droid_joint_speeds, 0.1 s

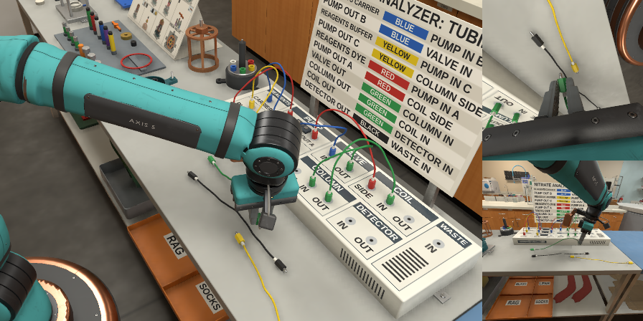R joints 46 3 103 13 79 -112, 517 -397 105, 9 21 -97, -90 44 1, 13. Camera 105 -848 769, 48 59 -65, 78 -63 0

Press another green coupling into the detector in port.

[0.26, 0.12, -0.12, 0.48, 0.15, 0.04, 1.00]
